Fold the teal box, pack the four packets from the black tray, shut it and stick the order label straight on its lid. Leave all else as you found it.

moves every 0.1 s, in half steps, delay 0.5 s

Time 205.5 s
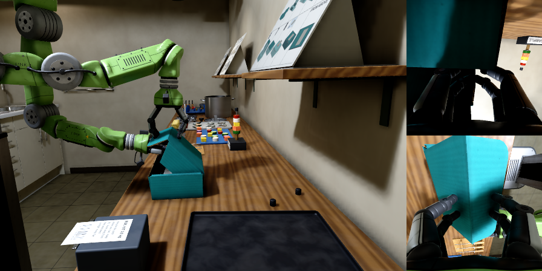C512 R466543469493600501400493494056t518464646i518536646m482535646r482466646e405492434 L470561495599514509490504599000t518506646i518493645m482493646r482505646e338530513

Rm500499500 Lt500501500i500499500m500499500r500501500
Lt500501500i500499500m500499500r500501500
Lt500501499i500498499m500499499r500501499
Lt500501499i500498499m500498499r500502499
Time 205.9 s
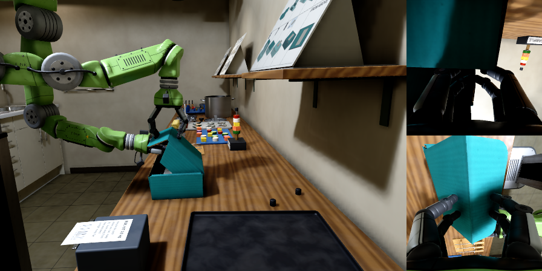C512 R466543469493600501400493494060t518462647i518538647m482539647r482463646e405492434 L470561495599514509490504599000t518506646i518493645m482493646r482506646e338530513

Lt500505500i500493501m500494500r500508500
Ri500499500 Lt500510500i500491501m500490500r500512500
Lt500511500i500492501m500492501r500509500
Lt500505501
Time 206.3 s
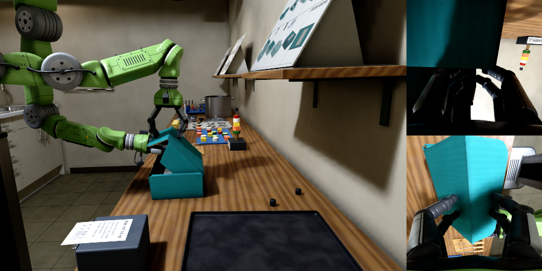C512 R466543469493600501400493494060t518462647i518538647m482538647r482462646e405492434 L470561495599514510490504599001t518509646i518492646m482491646r482508647e338530513

L490498497r500501501
L461494496i500498500
L428492493
L410490493
